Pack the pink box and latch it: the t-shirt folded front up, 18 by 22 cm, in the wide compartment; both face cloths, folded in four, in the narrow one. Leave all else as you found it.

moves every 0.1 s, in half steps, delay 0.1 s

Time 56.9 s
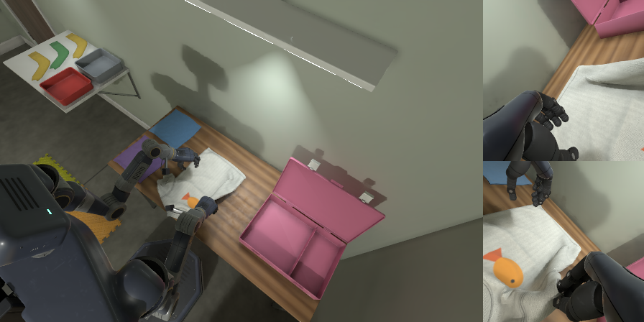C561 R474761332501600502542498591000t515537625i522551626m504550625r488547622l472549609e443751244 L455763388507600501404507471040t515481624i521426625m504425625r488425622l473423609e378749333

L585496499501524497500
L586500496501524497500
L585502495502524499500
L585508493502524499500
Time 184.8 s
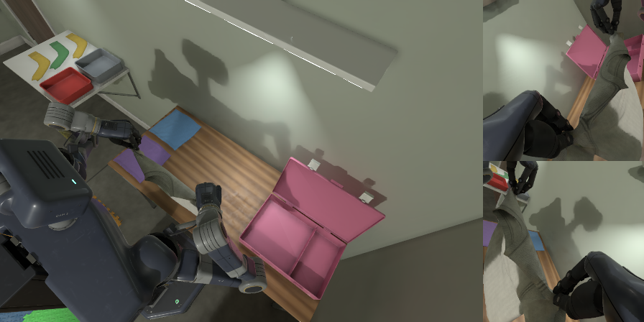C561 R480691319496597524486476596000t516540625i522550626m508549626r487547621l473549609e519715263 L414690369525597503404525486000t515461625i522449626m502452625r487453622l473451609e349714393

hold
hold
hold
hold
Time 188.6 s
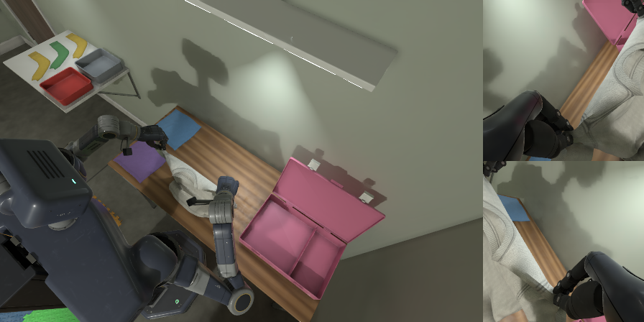C561 R495722339502599514511486598000t516540625i522551626m508549626r487547621l473549609e507727250 L428722389513599505409514461000t515461625i522449626m502452625r487453622l473451609e337725378

hold
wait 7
R503504501 L501502502
R506508504 L505508507
R511514513 L509516514501498502500
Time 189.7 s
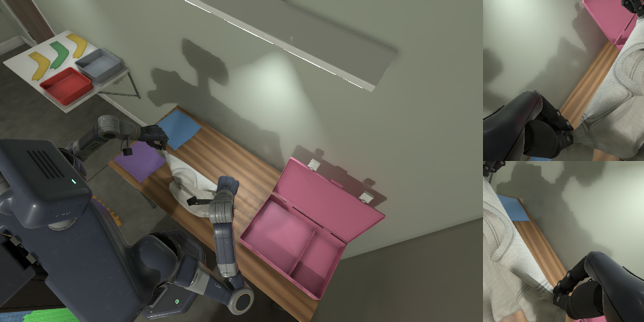C561 R495723340502599514512486598000t516540625i522551626m508549626r487547621l473549609e507727250 L428722390513599505409514461000t515461625i522449626m502452625r487453622l473451609e337725378

R514520521498502501500 L514522521e505500502
R518530527 L520530527499498503500
R525538533497502499500 L525536533
R526540535497502499500 L526540535499498503500
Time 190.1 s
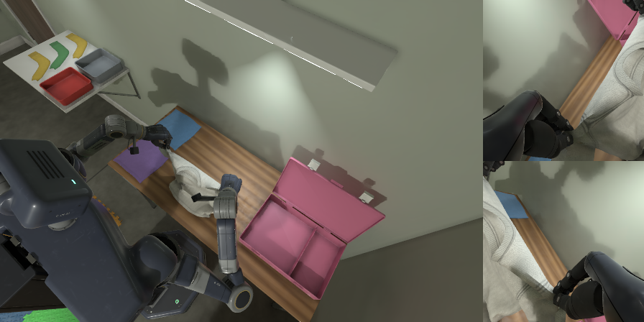C561 R498728344501599513512487598000t516540625i522551626m508549626r487547621l473549609e506728252 L432728394512599505409513460000t515461625i522449626m502452625r487453622l473451609e338726378

R526542535497502499500 L526542535
R528542537498504501500 L528544535501498502500
R528542537498504501500 L528544537501498502500
R528544535497502499500e506498517 L528544537499498503500
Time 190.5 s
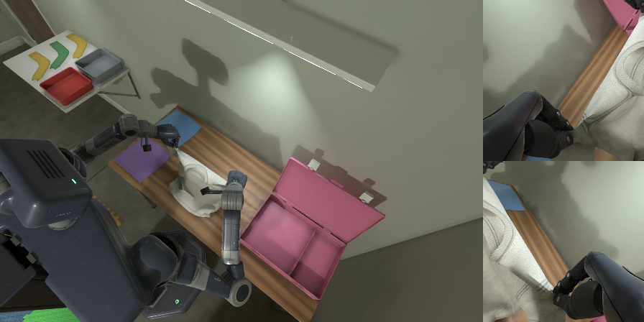C561 R504737352501599510514490598000t516540625i522551626m508549626r487547621l473549609e506730256 L438737402510599504410510459000t515461625i522449626m502452625r487453622l473451609e342728378

R526544535 L528544537499498503500
R526544537498500501500 L526544537e519498510
R526544537498500501500 L526544535
R528544537 L526544535500500500500
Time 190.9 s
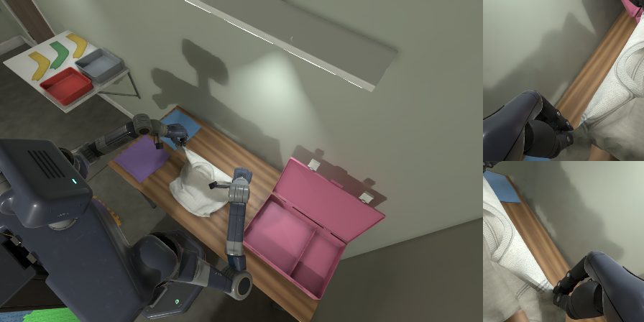C561 R510748361501600508515492599000t516540625i522551626m508549626r487547621l473549609e507730260 L444747411507600503410508457000t515461625i522449626m502452625r487453622l473451609e346728381

R526544535499502498500 L526544535
R525544533 L526544535501500502500
R526544535498500501500 L527544533
R526544535 L528542535501498502500
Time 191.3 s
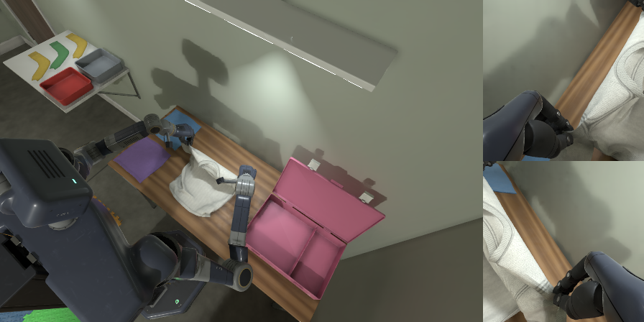C561 R516756368501600506515494599000t516540625i522551626m508549626r487547621l473549609e507730265 L450756418507600503410507458000t515461625i522449626m502452625r487453622l473451609e352728383

R528544535499500498500 L528542535
R528542537499500498500 L528540535500500500500
R527540539 L526538537e535486519
R526540537500500500500 L529540538500500500500
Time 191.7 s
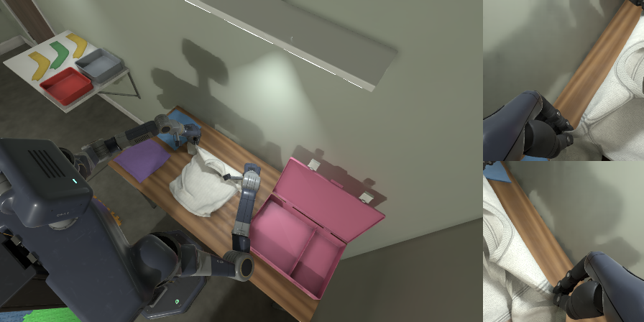C561 R523768378501600505515495599000t516540625i522551626m508549626r487547621l473549609e508729273 L457768427505600502410505457000t515461625i522449626m502452625r487453622l473451609e359727385

R528540537 L528542537
R526540535500502500500 L526540535501500502500
R522538532 L524540532
R518534525499500498500 L519536523
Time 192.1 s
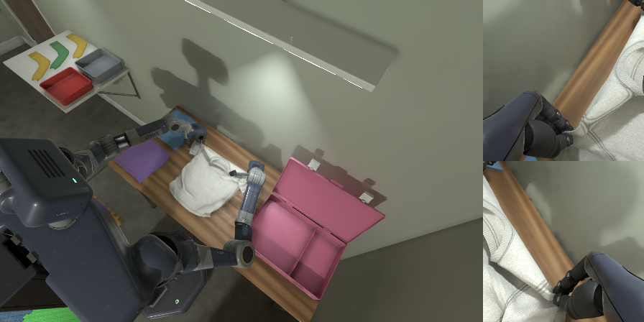C561 R529777386500600504515496599000t516540625i522551626m508549626r487547621l473549609e509726282 L463777436504600501410504457000t515461625i522449626m502452625r487453622l473451609e367725389

R512530517e502490529 L512528517
R508520510 L508520510
R504510505 L504512505
L503504501
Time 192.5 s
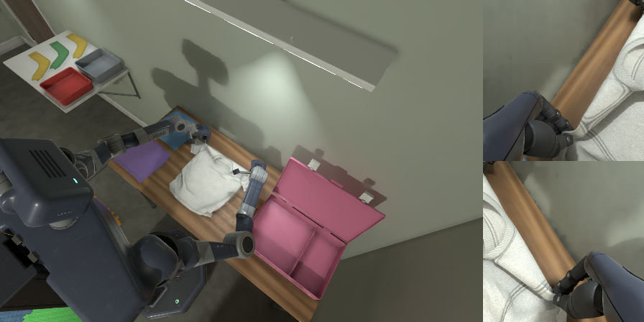C561 R532784391501600503515497599000t516540625i522551626m508549626r487547621l473549609e509725288 L467784440503600502410504457000t515461625i522449626m502452625r487453622l473451609e374724390

hold
hold
R499500498
hold
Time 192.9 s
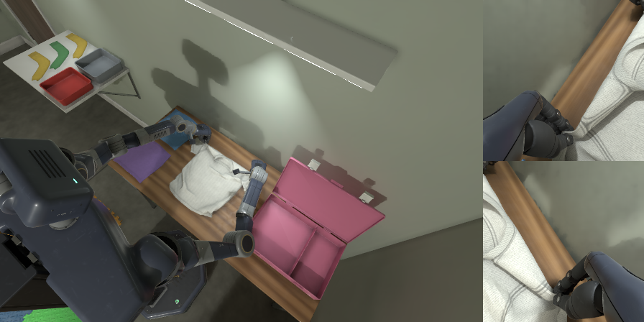C561 R532785391501600503515497599000t516540625i522551626m508549626r487547621l473549609e509725289 L467785441504600502410504457000t515461625i522449626m502452625r487453622l473451609e375724390

hold
R498500501 L499500498
R498504501 L501504497
R498504501 L501506497
R498504501 L501506497
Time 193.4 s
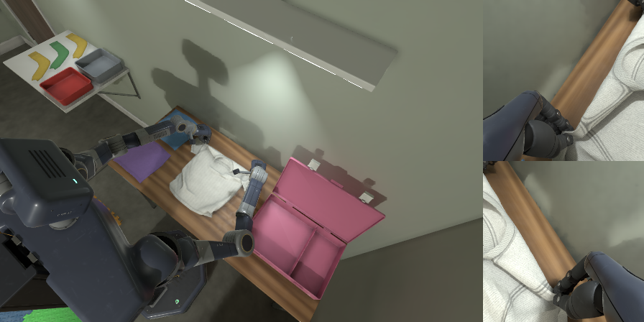C561 R532786392501600503515497599000t516540625i522551626m508549626r487547621l473549609e509725290 L467785441504600502410504457000t515461625i522449626m502452625r487453622l473451609e375724390

R500502500
hold
R497498499 L499498498
R497498499
Ri496478489 Li497522489r500499500
Rt502524488i498488494m497497496r500506501l498506501 Lt503476488i498512494m502503497r500493501l498494501
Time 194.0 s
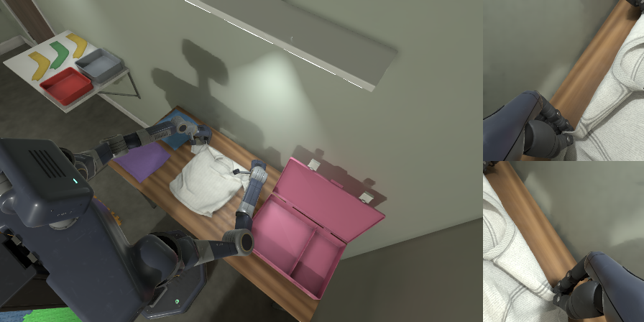C561 R532786392501600503515497599000t516540625i522551626m508549626r487547621l473549609e508725290 L468786440504600502410504457000t515461625i522449626m502452625r487453622l473451609e376724389

Rt500500497i499506499m497510499r499517502l498515501 Lt501499497i499494499m502488500r499484501l498487501
Rt499483500i499519500m498518500r499521501l499523500 Lt500517500i499486500m501481501r499476500l499477501
Rt499479501i498519500m498516500r500519499l501520499 Lt501521500i500481500m501483500r500480500l501481500
Rt499480501i499518499m499516500r501511499 Lt500521501i501481499m501484500r501489499
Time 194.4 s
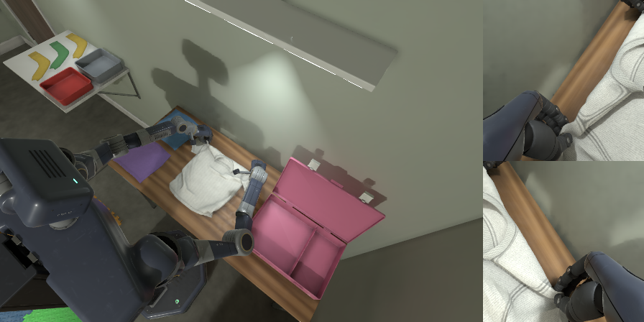C561 R532786392501600503515497599004t516539623i522557625m505557625r486561623l471562610e508725290 L468786440504600502410504457004t515461623i520444625m503442625r486439623l471438610e376724389

Rt500492500i499507499m499508500l501505499 Lt500508501i501490500m501492500r501496499l501495499
Rt500498500i500502500r501502500 Lt500501500i500497499
Li500501500
Lt500499500i500501500
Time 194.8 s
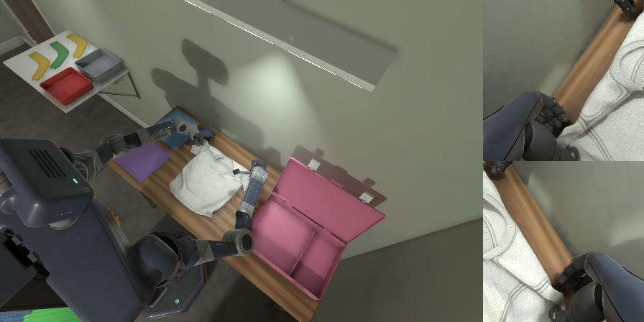C561 R532786392501600503515497599037t515521624i521573625m504572625r488572622l472574609e508725290 L468786441504600502410504457037t515479624i521427625m504427625r487428621l472426610e376724389

Rt500501500
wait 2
R500494500503500501500 L499494503
R503488501 L499488504501500497500
R507478502504500499500 L500476506502500495500
R504464501506500498500 L500466506502500495500
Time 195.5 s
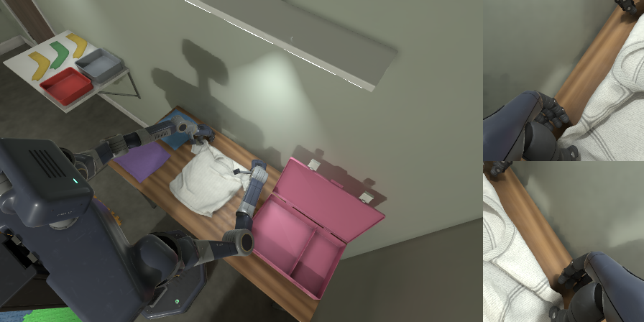C561 R533785392500600504515496599036t515521624i521573626m504572625r488573622l472574609e508724290 L468785441504600502410505457037t515479625i521427625m504427625r487427621l472425609e376724390

R498452494506500500500 L497452497502500495500e482490509
R489444487506500500500 L492444484502500495500
R475444479 L485442471502500495500
R466448472504500499500 L481448460
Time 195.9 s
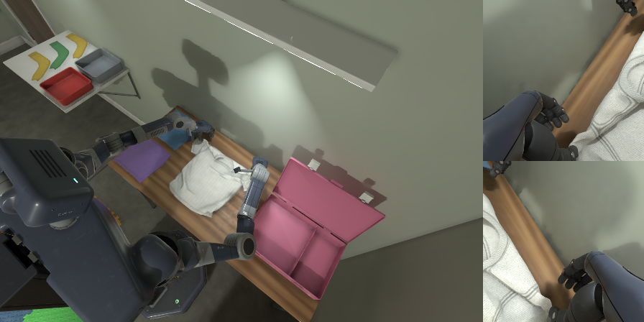C561 R533776392501600509515491598036t515521624i521573626m504572625r488573622l472574609e510724286 L468776441508600504410509457037t515479625i521427625m504427625r487427621l472425609e371723391

R459458468e500508464 L480458450
R452468467 L481470443500500500500
R446478469 L485478442
R447486470 L487486441
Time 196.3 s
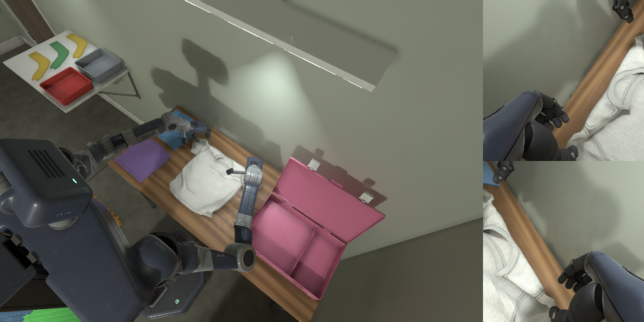C561 R524766385502599511515489598036t515521624i521573626m504572625r488573622l472574609e510727277 L464766431510599505410511457037t515479625i521427625m504427625r487427621l472425609e363726388

R454490474 L488490449e483512487
R463494479 L491494458
R476498487 L494498472
R487500492 L498500482
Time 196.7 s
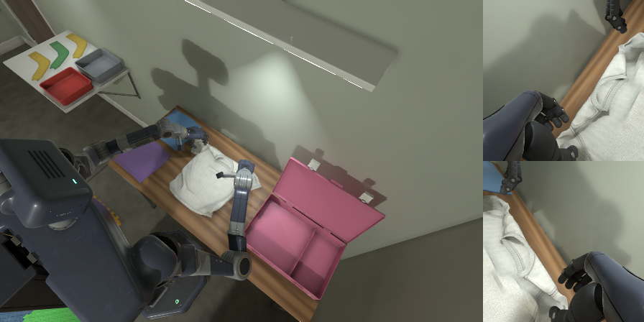C561 R514764380502599511515489598036t515521624i521573626m504572625r488573622l472574609e506731272 L461764420510599505410511457037t515479625i521427625m504427625r487427621l472425609e359729384

R494500496
hold
hold
R493500498 L497498497
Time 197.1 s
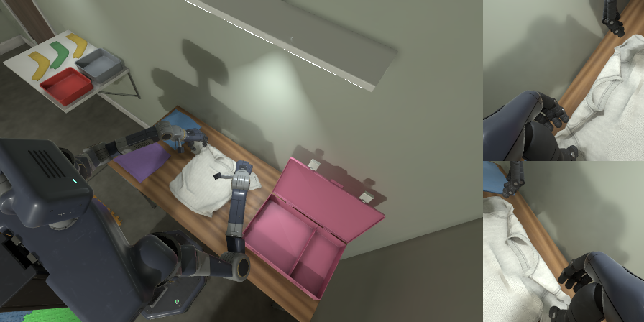C561 R513764379502599510515489598036t515521624i521573626m504572625r488573622l472574609e505732272 L461764418510599505410511457037t515479625i521427625m504427625r487427621l472425609e358730383

R489502500 L494498496
R484504502498502501500 L491498493
R476506504 L490498489500498500500
R469512507e495502510 L484500487
